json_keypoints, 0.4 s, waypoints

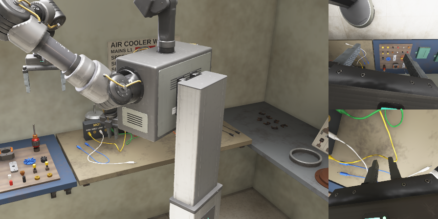R 494 -160 85, 4 -11 -99, -95 -31 -1, 26. L 358 302 505, 0 0 -100, 64 77 0, 110. Base. Camera -736 1063 969, 55 -74 -39, -80 -60 2
{"right": {"points": [488.3, -146.5, 203.8, 515.3, -153.0, 84.9, 471.9, -167.4, 84.6]}, "left": {"points": [358.3, 301.9, 625.4, 400.2, 351.8, 505.5, 316.6, 252.2, 505.3]}, "base": [0.0, 0.0, 0.000]}

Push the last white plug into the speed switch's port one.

{"right": {"points": [413.9, -110.6, 201.8, 425.5, -138.7, 83.5, 383.8, -119.9, 83.8]}, "left": {"points": [358.6, 302.1, 625.4, 400.5, 352.0, 505.5, 316.9, 252.4, 505.3]}, "base": [-0.1, 0.0, 0.000]}
